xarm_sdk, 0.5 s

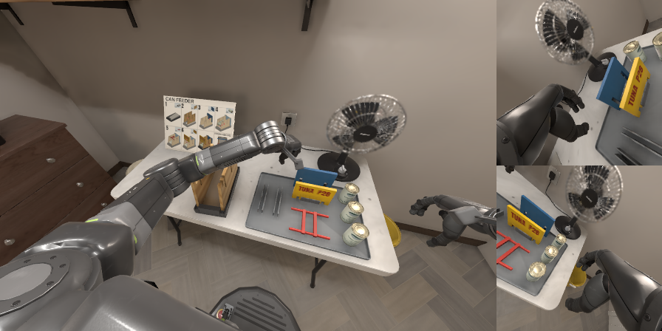R 413 -325 232, 0 0 -100, 100 7 0, 68, tips 15 6 124, 24 88 126, 7 89 125, -10 40 66, -21 39 60. L 576 52 203, 25 10 -96, -82 54 -16, 29, tips 15 -25 124, 24 -69 125, 6 -69 126, -10 -40 66, -21 -39 59. Base. Head 20 43. Camera 89 27 645, 65 25 -71, 34 -94 -2
right.set_servo_cartesian([412.5, -325.2, 231.9, -179.9, 0.2, 94.0])
right.set_gripper_position(600)
right.move_thumb(15.1, 5.5, 124.3)
right.move_index(23.8, 88.1, 125.6)
right.move_middle(6.7, 88.5, 125.3)
right.move_ring(-9.9, 40.1, 66.3)
right.move_little(-21.5, 38.9, 59.5)
left.set_servo_cartesian([576.3, 51.7, 203.4, -170.7, 12.3, -121.4])
left.set_gripper_position(255)
left.move_thumb(15.0, -25.0, 124.2)
left.move_index(23.7, -68.8, 125.3)
left.move_middle(5.8, -68.8, 125.5)
left.move_ring(-9.9, -40.3, 66.3)
left.move_little(-20.7, -39.1, 59.4)
base.move(0.0, 0.0, 0.0)
head.move(20.0, 43.4)

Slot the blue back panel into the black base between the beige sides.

right.set_servo_cartesian([412.6, -325.6, 231.5, -179.9, 0.1, 94.0])
right.set_gripper_position(597)
right.move_thumb(15.2, 5.5, 124.3)
right.move_index(23.8, 88.9, 125.6)
right.move_middle(6.8, 88.9, 125.3)
right.move_ring(-10.0, 40.6, 66.5)
right.move_little(-20.8, 38.9, 59.8)
left.set_servo_cartesian([620.1, -61.5, 188.0, -178.6, 1.3, -95.1])
left.set_gripper_position(253)
left.move_thumb(15.0, -24.8, 124.9)
left.move_index(23.6, -67.9, 125.3)
left.move_middle(5.9, -68.8, 125.8)
left.move_ring(-9.9, -40.4, 66.5)
left.move_little(-20.9, -39.1, 59.0)
